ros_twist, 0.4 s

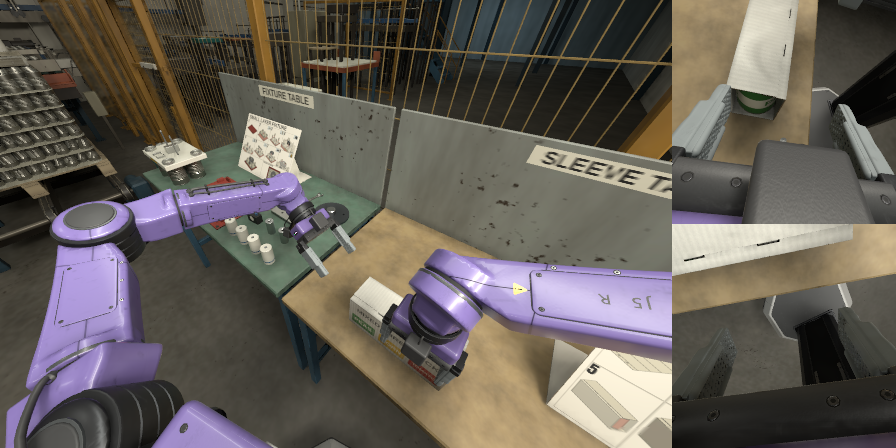R 326 -33 1040, 2 0 -100, -31 -95 -1, 94. L 469 171 1047, -28 -77 -57, -95 30 6, 94. Base. Camera 128 32 1481, 70 29 -66, 38 -92 0

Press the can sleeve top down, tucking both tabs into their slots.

right_twist: {linear: {x: 0.000, y: 0.000, z: 0.000}, angular: {x: 0.00, y: 0.00, z: 0.00}}
right_gripper: {position: 0.094}
left_twist: {linear: {x: 0.000, y: 0.000, z: 0.000}, angular: {x: 0.00, y: 0.00, z: 0.00}}
left_gripper: {position: 0.094}
cmd_vel: {linear: {x: 0.000, y: 0.000}, angular: {z: 0.000}}
